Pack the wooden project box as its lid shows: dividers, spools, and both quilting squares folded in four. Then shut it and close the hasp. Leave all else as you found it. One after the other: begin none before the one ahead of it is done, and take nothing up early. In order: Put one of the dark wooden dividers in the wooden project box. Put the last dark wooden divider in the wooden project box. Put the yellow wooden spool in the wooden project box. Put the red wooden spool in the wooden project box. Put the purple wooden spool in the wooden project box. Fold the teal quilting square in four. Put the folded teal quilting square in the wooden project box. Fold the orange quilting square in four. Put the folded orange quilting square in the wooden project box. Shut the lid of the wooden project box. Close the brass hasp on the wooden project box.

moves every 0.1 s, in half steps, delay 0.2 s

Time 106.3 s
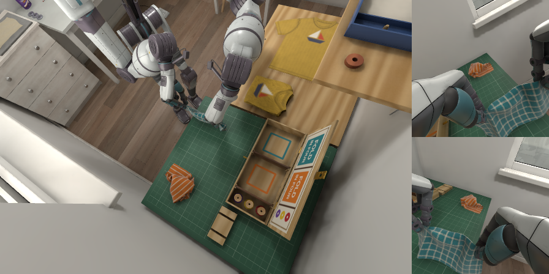C568 R441690357530595492451508413000t522549654i525567656m509556578e357705432 L479689335494599512550492586000t521453655i525434655m509444579e516656455

R470542445514500491500e480500492 L463538434514504489500
R470546445514500491500e466498477 L462542437514504489500
R470546445512500491500e440494450 L464542438512504489500
R468546446513500493500e424488433 L464540438510504492500
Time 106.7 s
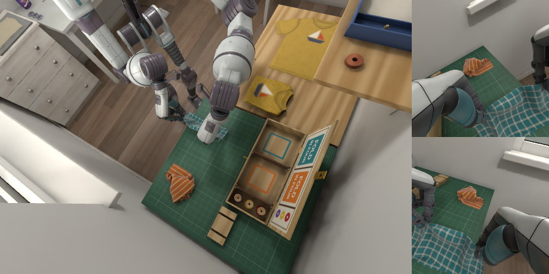C568 R435699346537593503453522415000t522549653i525567656m509556578e351704429 L471697322502597524551478583000t521453655i525434655m509444579e505651436

R469544450511500494500e429486438 L465540442509504492500
R473534453509500494500e453488461 L468532446507502492500e445464434
R479526461505500495500e478494482 L475526458505502495500e462458447
R485516470503500497500e490496492 L483516469e477460460
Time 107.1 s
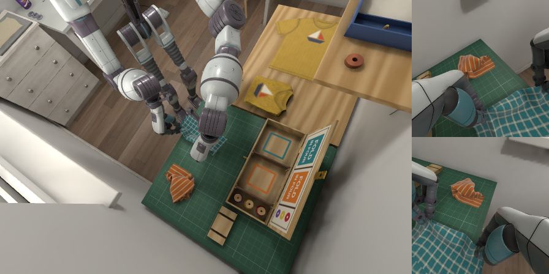C568 R428709336541590511454531417000t522549653i525567656m509556578e338702418 L464706309508594533552468579000t521453655i525434655m509444579e492645420

R491512488e493498497 L493510485500500498500
hold
R500500500
hold
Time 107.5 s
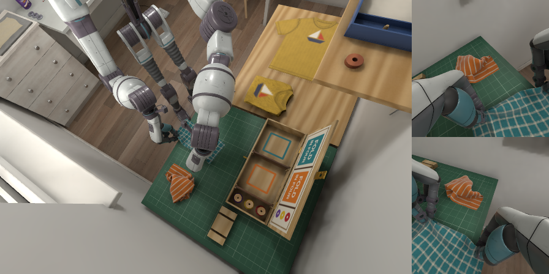C568 R426712331543589514454534418000t522549653i525567656m509556578e337701417 L461709304510593535551465578000t521453655i525434655m509444579e488639414

hold
hold
hold
hold
hold
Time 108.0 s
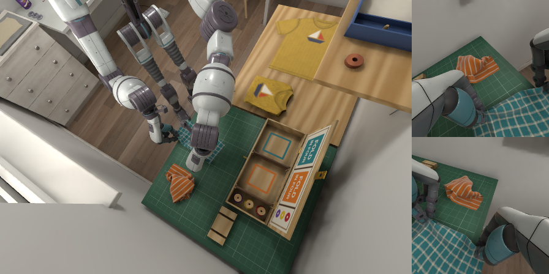C568 R426712331543589513454534418000t522549653i525567656m509556578e337702417 L461709304510593534551466579000t521453655i525434655m509444579e488639415

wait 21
L508506510500496500500e521498510
L517512523500490500500e540496522
L520512528500488500500e541502528
L515508523500492502500e528508525
